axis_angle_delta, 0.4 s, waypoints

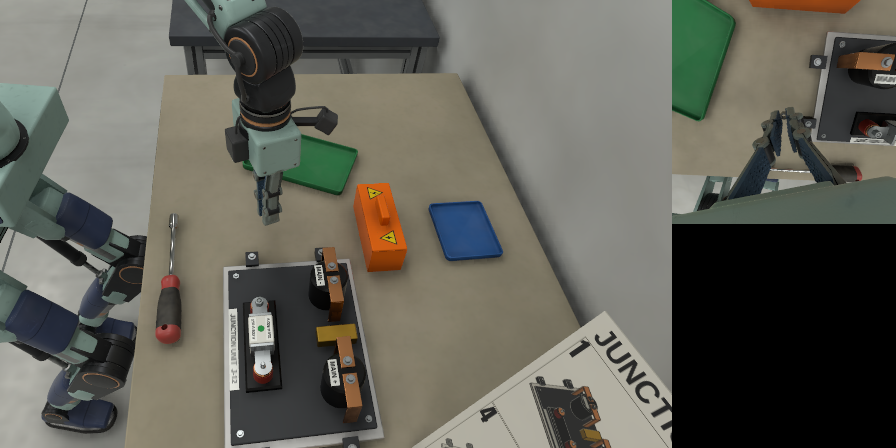R 505 -102 70, 1 0 -100, 45 -89 0, 9. Camera 555 -620 674, 7 63 -77, 100 0 9

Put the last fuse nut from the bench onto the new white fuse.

position: 0.0 -2.6 2.2; rotation: 0.00 0.00 1.00 16.5; gripper: 0.0
